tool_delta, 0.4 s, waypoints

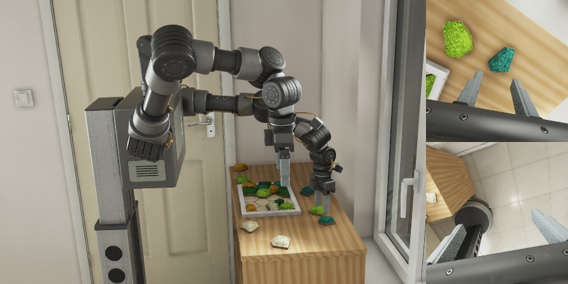R 154 462 1181, 0 100 0, -4 0 -100, 110. L 372 820 1725, 0 100 0, 32 0 -95, 47. Base. Camera 895, -2 30 95, 100 5 0

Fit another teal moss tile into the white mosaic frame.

R500500500 L501503546500500500505
